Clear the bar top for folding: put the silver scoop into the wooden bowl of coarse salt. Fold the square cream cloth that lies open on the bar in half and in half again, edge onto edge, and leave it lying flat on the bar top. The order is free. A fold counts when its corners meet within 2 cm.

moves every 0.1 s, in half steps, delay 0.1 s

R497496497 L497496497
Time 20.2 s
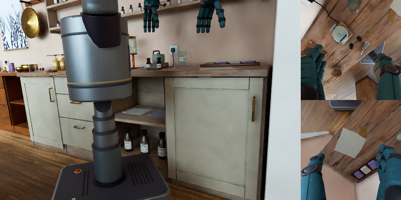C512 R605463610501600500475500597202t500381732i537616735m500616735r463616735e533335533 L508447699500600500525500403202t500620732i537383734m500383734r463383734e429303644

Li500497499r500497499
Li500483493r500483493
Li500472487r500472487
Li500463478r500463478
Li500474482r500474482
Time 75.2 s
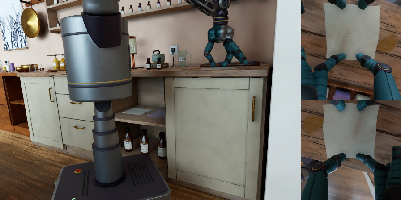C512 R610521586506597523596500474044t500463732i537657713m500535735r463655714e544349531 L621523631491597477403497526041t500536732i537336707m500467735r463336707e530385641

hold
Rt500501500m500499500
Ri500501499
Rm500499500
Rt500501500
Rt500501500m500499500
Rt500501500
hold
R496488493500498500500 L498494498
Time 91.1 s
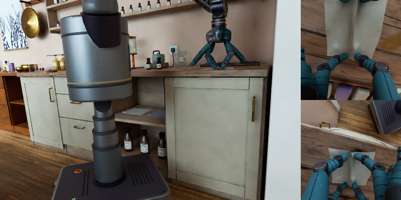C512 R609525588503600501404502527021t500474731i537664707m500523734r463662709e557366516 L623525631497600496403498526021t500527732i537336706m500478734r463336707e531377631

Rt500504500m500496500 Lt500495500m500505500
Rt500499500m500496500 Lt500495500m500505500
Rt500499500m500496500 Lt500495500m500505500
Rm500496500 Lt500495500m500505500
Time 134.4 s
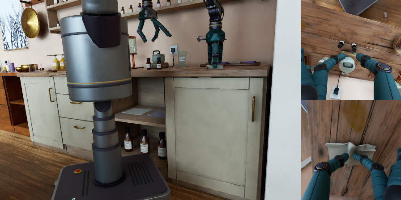C512 R612524616500600498528502596011t500479732i537664707m500518734r463664707e548374551 L499470685500600500404500530040t500535732i537336706m500467735r463336707e431304646

Rt500498500m500496500
Rt500498500m500496500
Rm500497501
Rm500497501
Rm500496501
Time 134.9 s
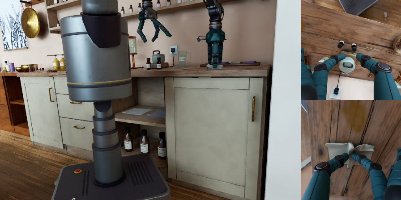C512 R612524616500600498528502596006t500478731i537664707m500512734r463664707e548374551 L499470686500600500404500530040t500535732i537336706m500467735r463336707e431304646

R497506495m500496501
Rm500496500
Rt500505499i500499501m500493497r500498501
Rt500516494i500492507m500478489r500492507
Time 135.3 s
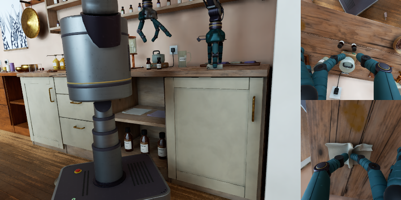C512 R612524616500600499528501596003t500477731i537664707m500509734r463664707e548374551 L499470686500600500404500529040t500535732i537336706m500467735r463336707e431304646

Rt500525489i500490508m500464479r500490508
Rt500527488i500490508m500461477r500490508
R497506495i500490508r500490508
Ri500490507r500490507
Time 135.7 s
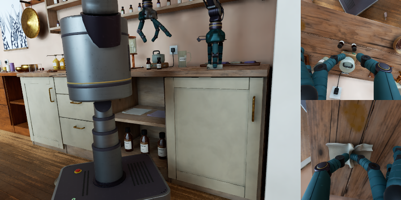C512 R612525616500600498528502596000t500480731i537653715m500508733r463653716e548374551 L499470686500600500404500530040t500535732i537336706m500467735r463336707e431304646

Ri500489507r500489507
Rt500525488i500489507r500489507
Ri500489506r500489506
R497500495i500489506r500489506
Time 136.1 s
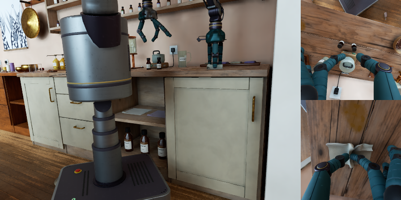C512 R612525616500600498528501596000t500480731i537640724m500508733r463640725e548374551 L499470686500600500404500530040t500535732i537336706m500467735r463336707e431304646

R497488495i500489506r500490505
R497484497t500522490i500497502m500467481r500497502
R500486498t500508496i500514492m500488492r500514492
Rt500491500i500525485m500514499r500526484
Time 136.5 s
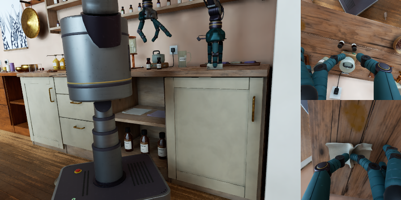C512 R612523616500600498528501596000t500480731i537631730m500508733r463631729e548372550 L500470686500600500404500530040t500535732i537336706m500467735r463336707e431304646

Rt500485501i500525484m500524501r500525483
Rt500482502i500518486m500526503r500520485
R497496497t500490502i500510491m500514503
Rm500504501
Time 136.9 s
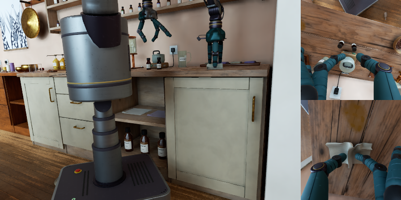C512 R612523616500600498528502596036t500467731i537657713m500531734r463662709e548372550 L499470686500600500404500529040t500535732i537336706m500467735r463336707e431304646

Ri500506494r500501499
Rt500501500i500504496m500499500
hold
R497502497i500504497r500502498
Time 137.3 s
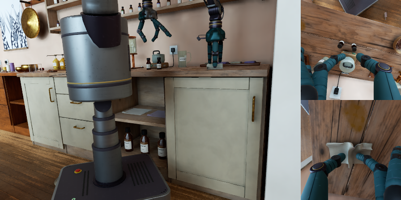C512 R612523616500600498528502596039t500465732i537656714m500532735r463663708e548372550 L499470686500600500404500530040t500535732i537336706m500467735r463336707e431304646

R497510497i500504497
R499510496500498500500i500506494
R500504498i500506494
Ri500505495
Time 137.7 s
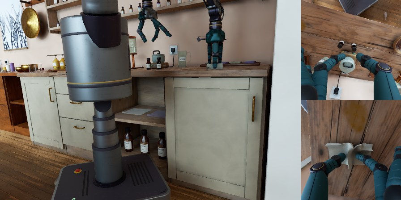C512 R612524616500600498528501596037t500465732i537660711m500531734r463662709e548373551 L499470686500600500404500529040t500535732i537336706m500467735r463336707e431304646

hold
Rm500502501
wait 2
R497504495
Rm500503501
hold
R499506496
hold
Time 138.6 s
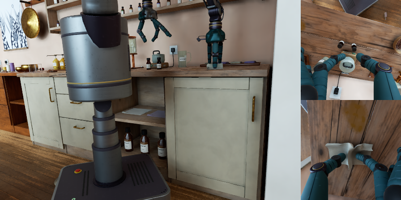C512 R612524616500600499528501596037t500465732i537664707m500531734r463662709e548373551 L499470686500600500404500530040t500535732i537336706m500467735r463336707e431304646

Rt500500499
Rm500503502
hold
R497504495m500504502
R497504495500500500500m500505502
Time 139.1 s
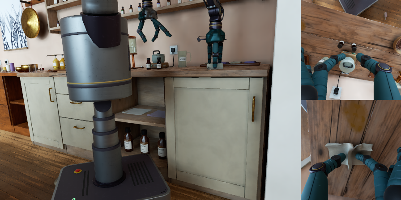C512 R612524616500600499527501596036t500465731i537664707m500530734r463662709e548374551 L499470686500600500404500529040t500535732i537336706m500467735r463336707e431304646

hold
Rt500500501
R497506495500502500500m500506503
Rt500501500i500499501m500499500r500501498
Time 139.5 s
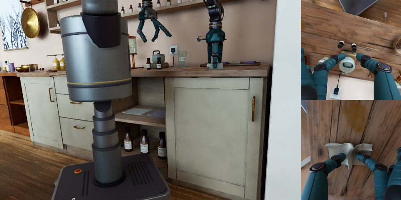C512 R612524616500600500528500596036t500466731i537664707m500531734r463662709e548373550 L499470686500600500404500530040t500535732i537336706m500467735r463336707e431304646

Rt500504499i500494506m500492498r500497502
R499506496t500505499i500490508m500491498r500492507
Rt500503500i500490508m500495499r500492506
Ri500490508
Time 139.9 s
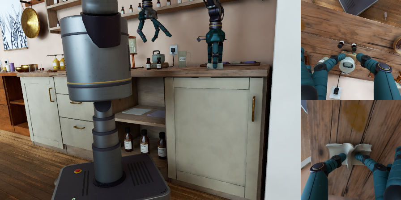C512 R612525616500600499528501596028t500468731i537659712m500525733r463654716e548373550 L499470686500600500404500530040t500535732i537336706m500467735r463336707e431304646

Ri500490507m500501501r500499500
Rt500500501i500492505m500502501r500506495
Rt500499501i500499500m500502501r500511492
R498504498500498500500i500505496r500513490
